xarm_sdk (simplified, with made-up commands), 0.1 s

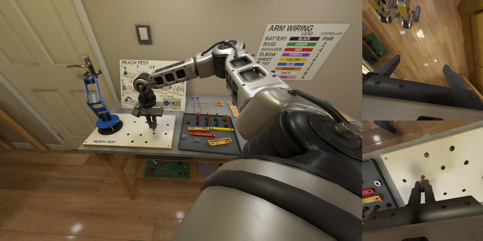R 481 -292 68, 0 0 -100, 78 62 0, 10. L 236 327 343, 0 0 -100, 0 100 0, 110. Base. Head -48 40. Camera 97 -64 455, 51 -57 -64, -75 -67 0
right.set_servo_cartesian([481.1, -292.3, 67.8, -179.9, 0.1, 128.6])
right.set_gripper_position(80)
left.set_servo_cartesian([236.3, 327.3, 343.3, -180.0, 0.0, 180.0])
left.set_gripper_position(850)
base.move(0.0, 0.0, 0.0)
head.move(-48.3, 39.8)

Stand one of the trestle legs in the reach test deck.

right.set_servo_cartesian([480.2, -289.1, 62.8, -179.9, 0.1, 128.6])
right.set_gripper_position(0)
